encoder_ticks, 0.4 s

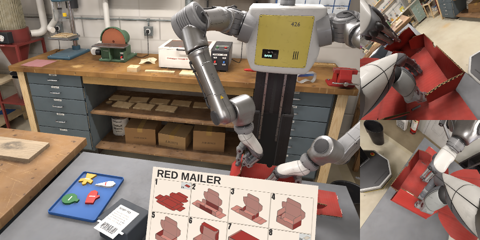R joints 95 35 -131 88 -54 25 135, 544 -102 948, -1 -41 -91, 3 91 -41, 0, tips 17 42 134, 18 55 135, 7 48 68, -12 47 60. L joints 75 38 -125 90 8 7 59, 539 56 858, 0 -1 -100, -3 100 -1, 58, tips 13 -14 134, 25 -88 135, 6 -89 135, -11 -89 131. Torso joints 879. Base. Camera 1480 -56 1568, -86 -26 -43, -28 96 -1
3133,2446,554,3049,1434,2334,3581,0,17,42,134,18,55,135,7,48,68,-12,47,60,2898,2481,627,3070,2138,2132,2720,58,13,-14,134,25,-88,135,6,-89,135,-11,-89,131,879,0,0,2048

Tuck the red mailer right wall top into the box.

3005,2600,678,3076,1472,2331,3385,0,18,51,131,20,48,132,7,48,68,-12,47,60,2874,2482,641,3051,2136,2145,2706,55,13,-17,135,25,-88,135,6,-87,136,-11,-89,131,878,0,0,2049
